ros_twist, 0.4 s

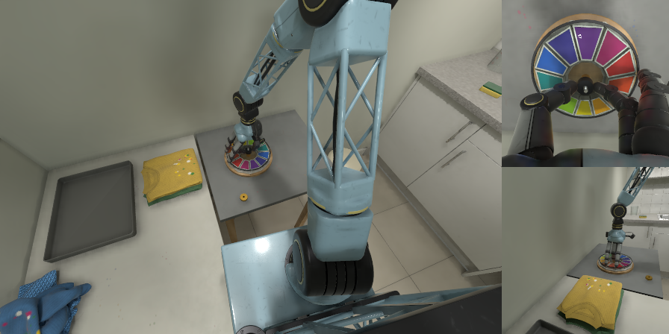R 613 52 64, 1 0 -100, -10 100 0, 26, tips 0 -26 175, 30 99 175, 0 23 177, -30 95 176. Camera 10 187 825, 55 -13 -83, -23 -97 0

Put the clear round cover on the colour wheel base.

twist: {linear: {x: 0.000, y: 0.000, z: -0.004}, angular: {x: 0.00, y: 0.00, z: 0.00}}
gripper: {position: 0.038}
thumb: {thumb_x: 0.000, thumb_y: -0.049, thumb_z: 0.010}
index: {index_x: 0.000, index_y: 0.005, index_z: -0.003}
middle: {middle_x: 0.000, middle_y: 0.065, middle_z: 0.017}
ring: {ring_x: 0.000, ring_y: 0.006, ring_z: -0.003}
